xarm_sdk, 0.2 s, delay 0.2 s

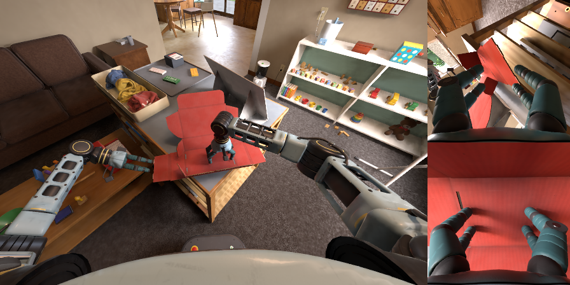R 482 -51 836, 0 1 -100, -14 99 1, 85, tips 19 -51 131, 19 50 131, -19 51 132, -19 -51 131. L 436 273 865, 2 -82 -57, 47 51 -72, 49, tips 19 33 131, 19 -33 131, -19 -33 131, -19 33 131. Base. Head -3 53. Camera 126 -2 1416, 61 -3 -80, -5 -100 0
right.set_servo_cartesian([482.5, -50.9, 836.2, 179.7, 0.3, -171.7])
right.set_gripper_position(645)
right.move_thumb(18.8, -50.6, 130.6)
right.move_index(18.6, 50.4, 131.1)
right.move_middle(-18.6, 50.8, 131.5)
right.move_ring(-18.6, -50.6, 130.5)
left.set_servo_cartesian([436.1, 272.9, 865.3, -128.3, 23.5, 164.0])
left.set_gripper_position(375)
left.move_thumb(18.7, 32.9, 131.3)
left.move_index(18.6, -32.5, 131.1)
left.move_middle(-18.6, -32.6, 131.3)
left.move_ring(-18.6, 32.7, 131.3)
base.move(0.0, 0.0, 0.0)
head.move(-2.9, 52.6)

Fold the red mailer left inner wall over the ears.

right.set_servo_cartesian([482.2, -51.8, 831.4, 180.0, 0.1, -171.8])
right.set_gripper_position(640)
right.move_thumb(18.5, -50.5, 131.3)
right.move_index(18.6, 50.4, 131.0)
right.move_middle(-18.6, 50.7, 131.0)
right.move_ring(-18.6, -50.7, 131.5)
left.set_servo_cartesian([431.4, 297.3, 838.2, -119.7, 12.1, 177.4])
left.set_gripper_position(378)
left.move_thumb(18.7, 33.1, 131.4)
left.move_index(18.6, -32.9, 131.1)
left.move_middle(-18.6, -32.9, 131.4)
left.move_ring(-18.6, 33.1, 131.3)
